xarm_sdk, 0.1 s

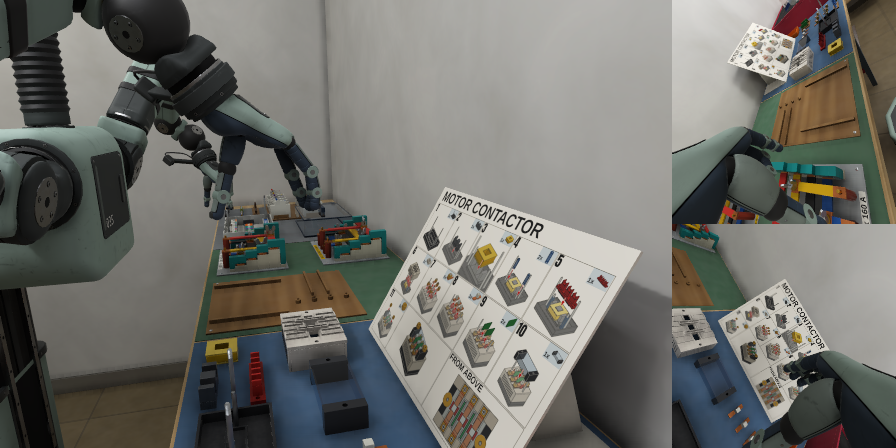R 369 -294 304, -1 0 -100, 95 30 -1, 81, tips 13 -10 103, 18 89 104, 3 90 105, -11 90 102. L 253 438 176, 0 -1 -100, -71 70 -1, 58, tips 13 9 104, 13 -87 104, 6 -37 62, -8 -34 55. Base. Camera 367 -780 394, 16 96 -23, 98 -17 -4
right.set_servo_cartesian([368.6, -293.9, 304.0, -179.7, -0.2, 107.5])
right.set_gripper_position(850)
right.move_thumb(12.5, -10.4, 103.3)
right.move_index(17.7, 89.0, 104.3)
right.move_middle(3.3, 89.6, 105.3)
right.move_ring(-10.5, 89.9, 102.2)
left.set_servo_cartesian([253.5, 438.5, 176.4, -179.6, -0.4, -134.6])
left.set_gripper_position(608)
left.move_thumb(12.7, 8.5, 103.9)
left.move_index(12.8, -86.9, 104.5)
left.move_middle(5.5, -36.5, 61.9)
left.move_ring(-8.4, -33.7, 55.3)
base.move(0.0, 0.0, 0.0)

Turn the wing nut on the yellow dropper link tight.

right.set_servo_cartesian([368.5, -293.9, 304.1, -179.7, -0.2, 107.5])
left.set_servo_cartesian([222.5, 438.0, 190.4, -180.3, -0.3, -115.6])
left.set_gripper_position(636)
left.move_thumb(12.8, 10.6, 103.4)
left.move_index(12.9, -89.2, 103.7)
left.move_middle(5.5, -36.5, 62.0)
left.move_ring(-8.4, -34.3, 54.6)
base.move(0.1, -0.1, 0.0)
